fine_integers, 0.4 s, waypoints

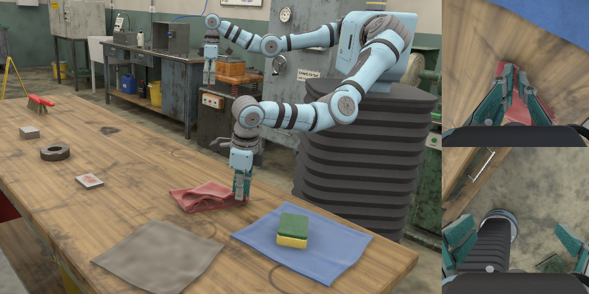R 553 -212 208, 0 0 -100, 0 -100 0, 120. L 424 433 43, 0 -20 -98, 24 95 -20, 7. Camera 462 1321 484, 2 -94 -34, -100 -4 5
55265,-21170,20801,31406,0,-16,11996,42377,43283,4324,3780,30769,-3146,667

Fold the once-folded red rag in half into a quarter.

55265,-21181,20795,31409,-6,-19,12000,43256,43499,5780,4736,30909,-2933,172
